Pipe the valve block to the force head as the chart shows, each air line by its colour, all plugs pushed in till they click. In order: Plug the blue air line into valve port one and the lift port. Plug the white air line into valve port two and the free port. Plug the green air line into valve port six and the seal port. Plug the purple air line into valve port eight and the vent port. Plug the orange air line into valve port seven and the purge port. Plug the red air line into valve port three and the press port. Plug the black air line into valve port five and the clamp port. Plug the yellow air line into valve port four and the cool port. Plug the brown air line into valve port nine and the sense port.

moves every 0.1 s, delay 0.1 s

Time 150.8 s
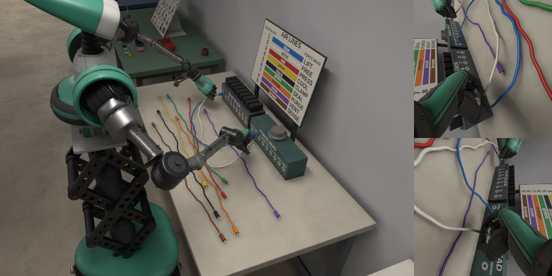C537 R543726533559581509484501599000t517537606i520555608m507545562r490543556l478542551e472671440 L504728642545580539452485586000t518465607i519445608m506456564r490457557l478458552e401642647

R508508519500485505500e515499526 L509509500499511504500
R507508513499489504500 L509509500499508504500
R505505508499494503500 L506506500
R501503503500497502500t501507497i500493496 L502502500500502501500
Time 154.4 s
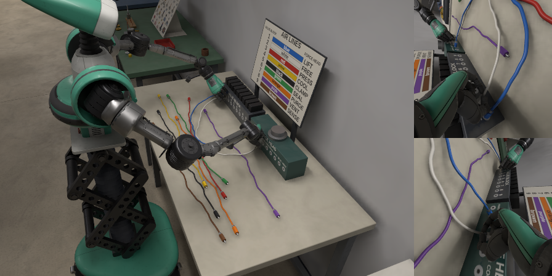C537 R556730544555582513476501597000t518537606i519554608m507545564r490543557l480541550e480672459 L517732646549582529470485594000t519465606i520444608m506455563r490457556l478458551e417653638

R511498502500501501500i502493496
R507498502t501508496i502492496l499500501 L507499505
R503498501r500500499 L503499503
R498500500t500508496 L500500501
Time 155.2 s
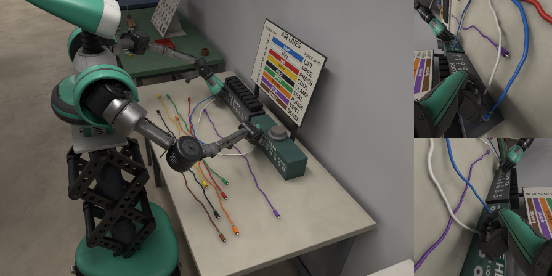C537 R555730544555582513477500597000t519538606i521553608m507545563r490543556l478542551e479671457 L516732645549582530469484594000t518465606i519444608m506455563r490457556l478458551e414651640

R499500500t499504498i498496498 Lt500496498i501505497
Rm500500501r500500501 Lt500495498m500501501r500500501l500500501
Rl501500501 Li501506497
Lt501494497i501507496
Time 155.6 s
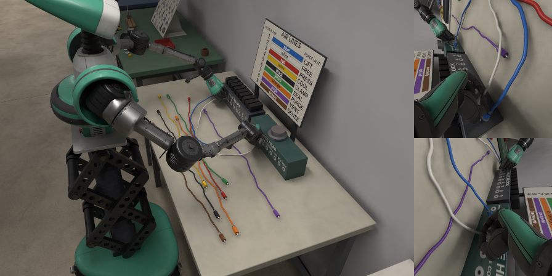C537 R555730544555583513477500597000t517538607i519554609m507545564r490543557l479542551e479671457 L516732645549582530469485594000t517465607i519444609m507456564r490457557l478458552e414651639

Lt501496498i501505497r500500499
Lr499500500
Lt501495498i501506497
R501499500 L499500500t501493497i501507496
R503499501 Li501508496m500499499r500500499l501500499
R507498501 Lt501495498i501505497
R509498502 Lt501494497i501506496
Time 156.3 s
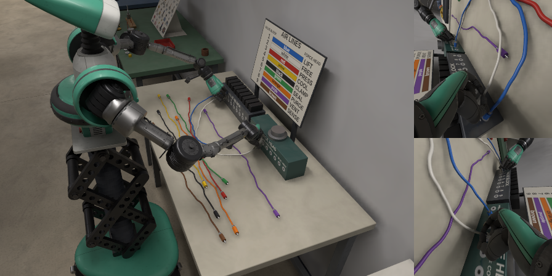C537 R555730544555583513477500597000t517538607i519554609m507545564r490543557l479542551e479671458 L516732645549582530469484594000t517465607i519445609m507455563r490457556l478458551e414651639

R512498502t501505498i501495497m500500501 Lt501493497i502507496
R514498502t501506497i501494496m499500500l499500501 Lt501492496i502508495
R515498502t501507497i502493496m500500499l499500501 Li502509495
Rt501508496r499500499 Lt501491495i501510494
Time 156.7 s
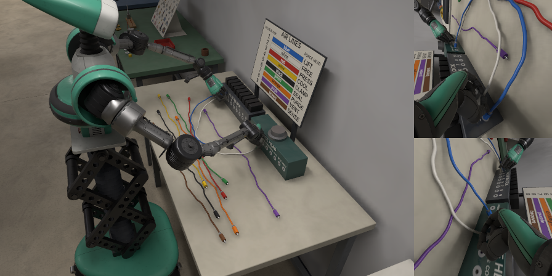C537 R557729545556581514475500597000t518538606i519553608m506545564r491543557l480541550e479672459 L515732645550582530469484594000t517464607i520445609m507455563r490457556l478458551e414651639

R509499500t501509496i502492495
R501500499t500509495
R498501499 Lt501493497i501507496
R498502500 Lt501494497
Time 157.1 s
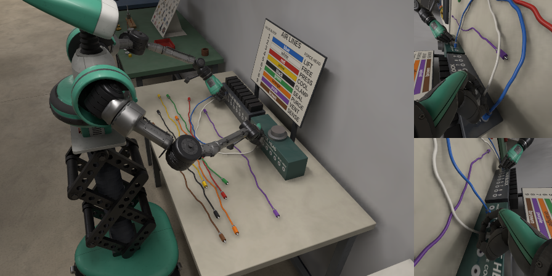C537 R557729545557581514476500597000t519538606i522553608m507545563r490543556l479541550e479672458 L515732645549582530469484594000t517465607i519445609m507455563r490457556l478458551e414651640

R499502500i498492495 Lt501493497
Lt501492496i502508495
Lt501491496i502509495
Lt501490495i502510494
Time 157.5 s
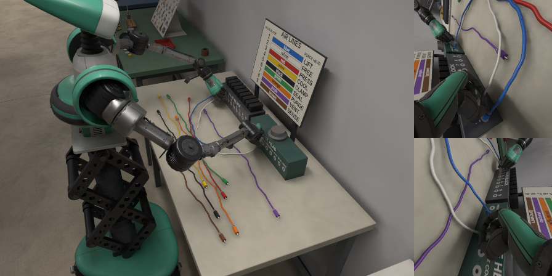C537 R556729545556582513477500597000t518538606i519553608m507545563r490543556l478541551e479671458 L515732645549582530469485594000t518464607i519445609m507455563r490457556l478458551e414651640

hold
hold
R498506500
R492510498e499500495
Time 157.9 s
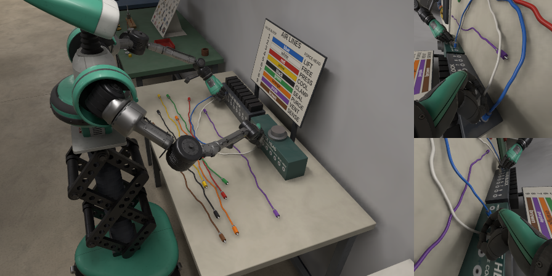C537 R555729545555582513477500597000t518538606i519553608m507545563r490543556l478542551e479672458 L515732645549582530469484594000t517464607i519445609m507455563r490457556l478458551e414651640

R483509495
R477502492t500506497i501494496
R482500493t500504498i501496497
Ri501495497m500500501r500500501
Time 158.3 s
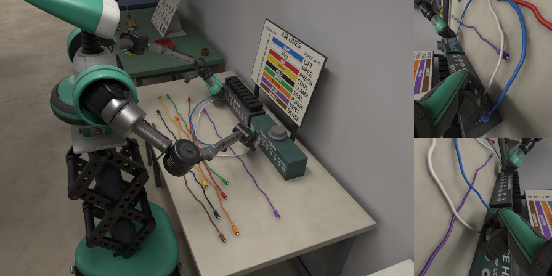C537 R548732542555583513477500597000t518538606i519554609m507545563r490543556l478542551e477671450 L515732645549582530469484594000t518464607i519445609m507455563r490457556l478458551e414651640

Rl500500501
Ri501495497m500500502
R500500501
hold
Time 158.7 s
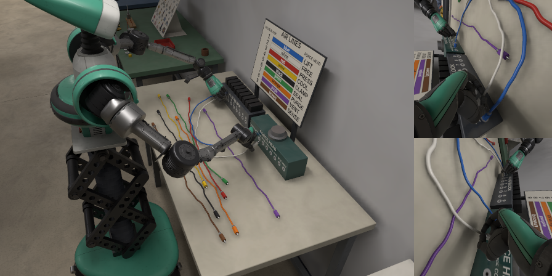C537 R548732542555583513477500597000t518538606i519554609m507545565r490543557l478542552e477671450 L515732645549582530469485594000t518464607i519445609m507455563r490457556l478458551e414651640

hold
R493493497
R486486494500501500500
R482485491500506500500
R481488489499511501500
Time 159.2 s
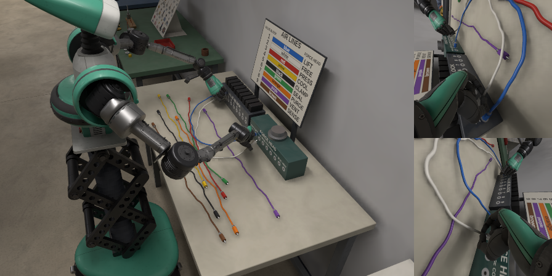C537 R545729541555583513477500597000t518538606i519554609m507545565r490543557l478542552e476670447 L515732645549582530469485594000t518464607i519445609m507455563r490457556l478458551e414651640

R483494489499516501500
R486498490500519501500
R487501490500520501500r500500501
R488501489500520500500l501499501
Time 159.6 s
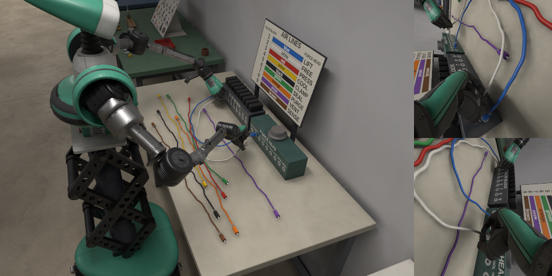C537 R537726536555583501497500600000t518538606i519554609m507545565r490543557l478542552e472671440 L515732645549582530469485594000t518464607i519445609m507455563r490457556l478458551e414651640

R489502490500520500500m500499501r500499501l501499502
R489502490500520501500m500499502r500499501
R488501490500520501500r500499502
R488501490500520500500m500500502l500500501
